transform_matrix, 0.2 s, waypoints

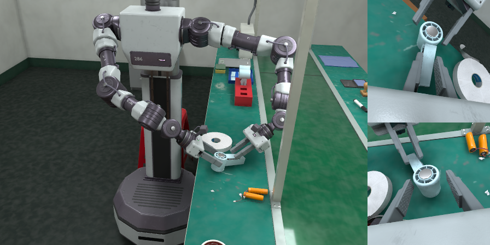R 461 329 802, -12 81 -57, 98 19 6, 71. L 424 383 797, 35 -77 -54, -86 -49 13, 24. Camera 1569 339 1562, -87 -11 -48, -13 99 1
right matrix: -0.158 0.981 -0.117 0.461 0.553 0.186 0.813 0.329 0.818 0.064 -0.571 0.802; gripper: 0.071
left matrix: 0.365 -0.863 0.349 0.424 -0.419 -0.486 -0.767 0.383 0.832 0.133 -0.539 0.797; gripper: 0.024

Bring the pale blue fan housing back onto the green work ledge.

right matrix: -0.158 0.981 -0.112 0.459 0.553 0.182 0.813 0.338 0.818 0.066 -0.571 0.799
left matrix: 0.366 -0.862 0.351 0.424 -0.424 -0.490 -0.762 0.383 0.828 0.130 -0.545 0.796; gripper: 0.000
